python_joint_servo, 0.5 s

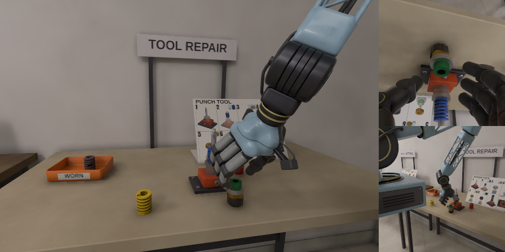R joints 7 61 40 130 -147 41 37, 580 299 921, 45 26 -85, -46 89 3, 63, tips 0 -44 176, 30 42 178, 0 42 178, -30 42 178. Torso joints 689. Camera 90 371 1124, 98 11 -18, 11 -99 1
arm.servo_j([0.117, 1.065, 0.689, 2.263, -2.564, 0.723, 0.645])
arm.gripper.move(0.063)
arm.move_thumb(0.000, -0.044, 0.176)
arm.move_index(0.030, 0.042, 0.178)
arm.move_middle(0.000, 0.042, 0.178)
arm.move_ring(-0.030, 0.042, 0.178)
torso.move(0.689)

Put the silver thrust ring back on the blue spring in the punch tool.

arm.servo_j([0.110, 1.173, 0.659, 2.209, -2.633, 0.757, 0.642])
arm.gripper.move(0.056)
arm.move_thumb(0.000, -0.041, 0.175)
arm.move_index(0.030, 0.039, 0.178)
arm.move_middle(0.000, 0.039, 0.178)
arm.move_ring(-0.030, 0.039, 0.178)
